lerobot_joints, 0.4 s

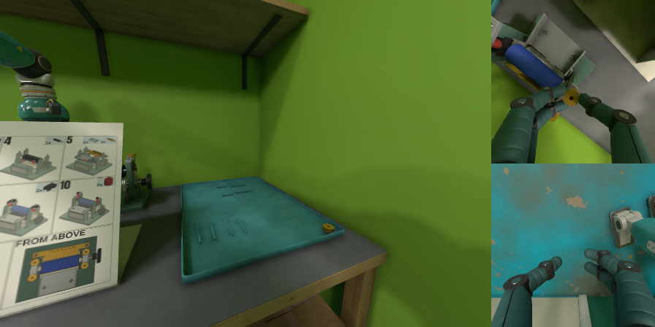R joints -1 34 -76 53 -31 -18 37, -83 -336 347, 0 0 -100, 34 94 0, 33, tips 0 -26 146, 12 24 147, -12 24 147. L joints 98 137 -110 66 -61 80 141, 109 776 985, 6 -3 -100, -96 -29 -5, 14, tips 0 15 144, 12 -17 145, -12 -14 145. Torso joints 450. Base. Head 46 11. Camera 170 67 1047, 68 70 -19, 72 -70 0
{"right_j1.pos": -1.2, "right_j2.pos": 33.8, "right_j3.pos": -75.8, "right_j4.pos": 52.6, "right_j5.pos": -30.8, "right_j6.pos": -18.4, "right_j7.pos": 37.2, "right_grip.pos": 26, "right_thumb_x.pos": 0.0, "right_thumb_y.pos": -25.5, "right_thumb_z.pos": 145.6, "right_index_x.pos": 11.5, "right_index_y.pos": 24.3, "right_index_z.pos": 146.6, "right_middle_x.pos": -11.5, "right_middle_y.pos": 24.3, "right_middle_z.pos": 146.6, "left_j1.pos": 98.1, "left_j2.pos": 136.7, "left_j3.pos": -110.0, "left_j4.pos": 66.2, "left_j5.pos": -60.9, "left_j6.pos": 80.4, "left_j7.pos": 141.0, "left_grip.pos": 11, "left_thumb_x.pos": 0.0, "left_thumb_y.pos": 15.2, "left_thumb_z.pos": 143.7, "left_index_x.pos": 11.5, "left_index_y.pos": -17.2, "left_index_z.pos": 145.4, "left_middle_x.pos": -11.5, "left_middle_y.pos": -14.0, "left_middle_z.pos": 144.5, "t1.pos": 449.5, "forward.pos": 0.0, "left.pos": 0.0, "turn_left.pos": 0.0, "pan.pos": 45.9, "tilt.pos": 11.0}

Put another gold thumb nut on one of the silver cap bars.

{"right_j1.pos": -1.2, "right_j2.pos": 33.8, "right_j3.pos": -75.8, "right_j4.pos": 52.6, "right_j5.pos": -30.8, "right_j6.pos": -18.4, "right_j7.pos": 37.2, "right_grip.pos": 26, "right_thumb_x.pos": 0.0, "right_thumb_y.pos": -25.8, "right_thumb_z.pos": 145.7, "right_index_x.pos": 11.5, "right_index_y.pos": 24.5, "right_index_z.pos": 147.1, "right_middle_x.pos": -11.5, "right_middle_y.pos": 24.5, "right_middle_z.pos": 147.1, "left_j1.pos": 98.3, "left_j2.pos": 136.6, "left_j3.pos": -110.6, "left_j4.pos": 66.2, "left_j5.pos": -60.7, "left_j6.pos": 79.9, "left_j7.pos": 140.9, "left_grip.pos": 0, "left_thumb_x.pos": 0.0, "left_thumb_y.pos": -7.2, "left_thumb_z.pos": 132.6, "left_index_x.pos": 11.5, "left_index_y.pos": 7.3, "left_index_z.pos": 133.7, "left_middle_x.pos": -11.5, "left_middle_y.pos": 2.3, "left_middle_z.pos": 137.5, "t1.pos": 449.5, "forward.pos": 0.0, "left.pos": 0.0, "turn_left.pos": 0.0, "pan.pos": 45.9, "tilt.pos": 10.9}
